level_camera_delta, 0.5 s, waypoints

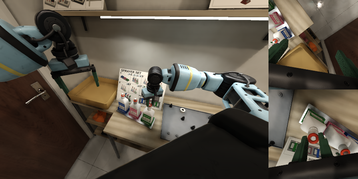R 101 436 374, 0 100 0, -97 0 -25, 24. L -219 235 297, 0 100 0, -93 0 -37, 110. Base. Camera 639, 0 65 76, 100 0 0

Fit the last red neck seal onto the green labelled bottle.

R500501501500500500494 L500500500 B500500500
